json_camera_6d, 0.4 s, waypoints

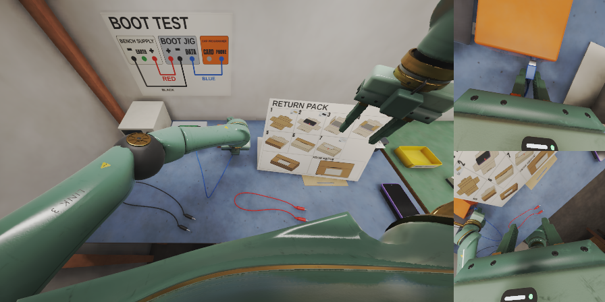R 292 -42 333, 0 57 82, 82 47 -32, 50. L 34 -7 693, 0 24 97, 100 0 0, 16. Base. Head -13 55. Camera 602, 0 -57 -82
{"right": {"position": [0.292, -0.042, 0.333], "rotation": [0.573, -0.672, 0.469, 0.820, 0.472, -0.324], "gripper": 0.050}, "left": {"position": [0.034, -0.007, 0.693], "rotation": [0.004, -0.970, 0.243, 1.000, 0.003, -0.001], "gripper": 0.016}, "base": [0.000, 0.000, 0.000], "head": [-0.226, 0.961]}

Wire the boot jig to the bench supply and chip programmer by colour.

{"right": {"position": [0.292, -0.042, 0.333], "rotation": [0.572, -0.672, 0.469, 0.820, 0.472, -0.324], "gripper": 0.050}, "left": {"position": [0.034, -0.011, 0.695], "rotation": [0.004, -0.970, 0.243, 1.000, 0.004, -0.002], "gripper": 0.000}, "base": [0.000, 0.000, 0.000], "head": [-0.226, 0.960]}
